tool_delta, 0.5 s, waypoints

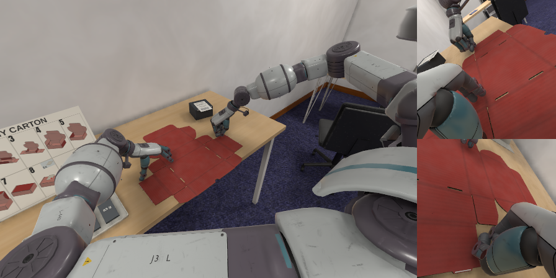R 63 666 882, 5 100 9, -99 6 -12, 0, tips 47 80 126, 30 54 79, 7 50 80. L -235 639 600, 7 99 8, -72 11 -68, 119, tips 22 21 148, 30 -130 154, 6 -130 155. Base. Camera 1480, 0 62 78, 100 1 0

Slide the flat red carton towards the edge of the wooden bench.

R496498488501500500500t499503499i499500500m500500500 L496499491500500500499t499490504m500500500 B500500500
